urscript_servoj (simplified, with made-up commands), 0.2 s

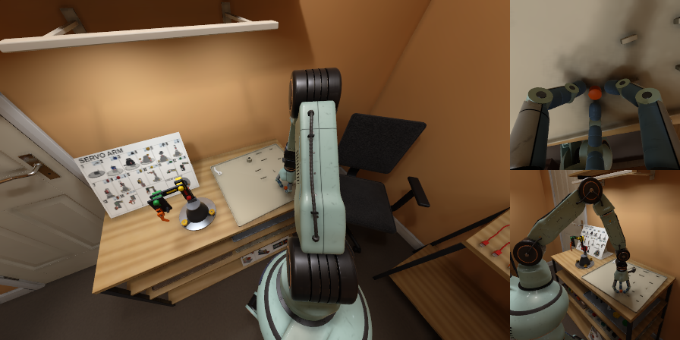R joints 52 43 114 12 20 97, 260 -359 820, 0 -1 -100, -94 -34 0, 29, tips 0 -22 147, 20 12 147, -20 12 147. Torso joints 302. Base. Head -48 48. Camera 23 151 1553, 45 -50 -74, -74 -67 0
servoj([0.9014, 0.7427, 1.9814, 0.2179, 0.3569, 1.6880])
rq_move(202)
set_thumb([0.000, -0.022, 0.147])
set_index([0.020, 0.012, 0.147])
set_middle([-0.020, 0.012, 0.147])
set_torso([0.302])
set_base([0.000, 0.000, 0.0000])
set_head([-0.8391, 0.8391])

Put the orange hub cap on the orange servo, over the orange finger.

servoj([0.9013, 0.7442, 1.9814, 0.2190, 0.3553, 1.6870])
rq_move(204)
set_middle([-0.020, 0.011, 0.147])
